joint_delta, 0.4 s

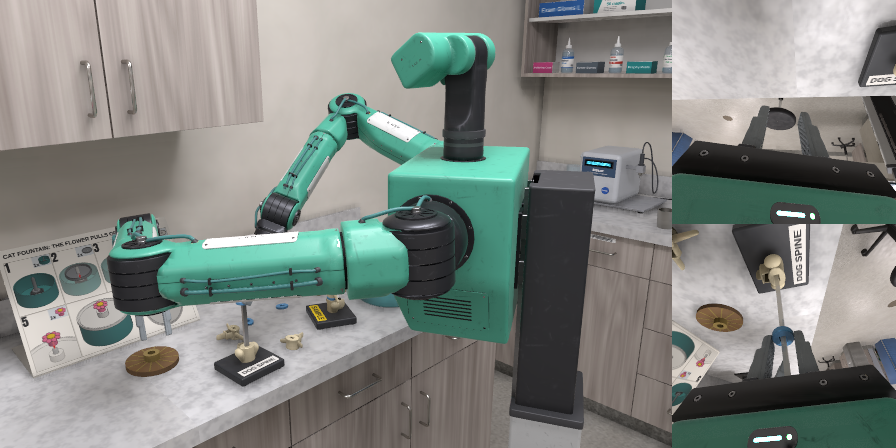R joints 112 24 -123 117 77 -29 34, 518 35 175, 22 53 -82, -92 39 0, 26. L joints 87 27 -93 77 92 -112 -172, 622 204 155, -34 31 -89, -67 -74 0, 38. Torso joints 757. Base. Camera -117 1036 679, 36 -89 -28, -93 -37 -3

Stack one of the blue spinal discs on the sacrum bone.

R485499498498474501514497 B500500500
